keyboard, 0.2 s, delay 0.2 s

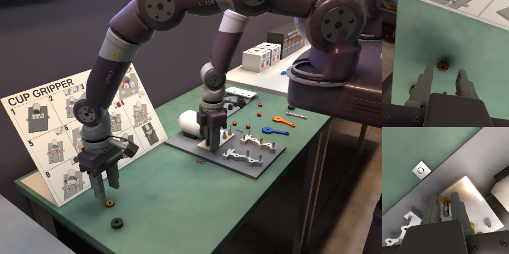R 53 537 892, -1 100 0, -39 0 92, 21. L -222 522 663, 1 100 0, 52 0 85, 39. Base. Camera 571, -1 47 88, 100 2 0

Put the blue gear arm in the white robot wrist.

R> d4 r31 w2 e1
